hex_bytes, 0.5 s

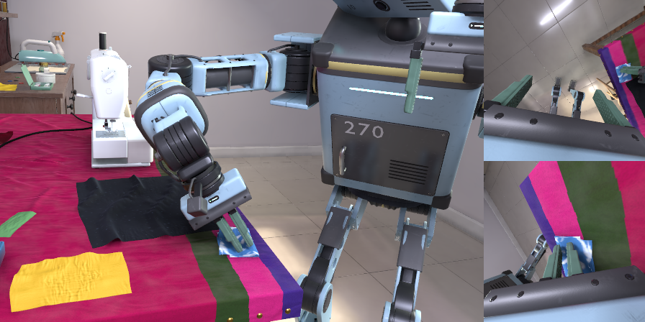R 26 355 669, 53 84 7, -84 54 -12, 11. L 295 79 556, 0 100 0, -90 0 44, 110. Camera 375, 2 29 96, 100 -7 0

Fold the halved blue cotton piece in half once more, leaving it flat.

7FE7AC8467F97EF808F438007FF800800800800000
